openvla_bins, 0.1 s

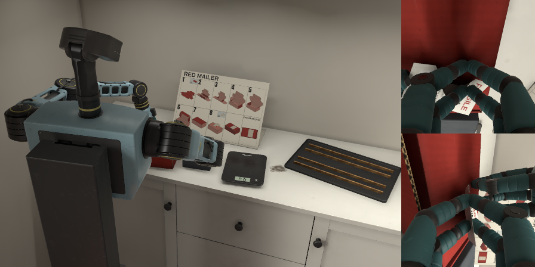R -223 34 1796, 15 -4 99, 10 -99 -5, 0, tips 19 -2 129, 19 6 129, -19 8 131, -19 -3 129. L -212 6 1865, 22 86 47, 19 -50 84, 0, tips 19 5 131, 19 -7 131, -19 -7 131, -19 5 131. Base. Camera 1056, 1 -86 -51

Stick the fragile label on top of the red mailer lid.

128 128 128 128 128 128 0 128 128 128 128 128 128 128 128 128 128 128 128 122 125 127 128 128 128 0 128 126 127 128 130 126 128 130 127 128 126 126 128 128 128
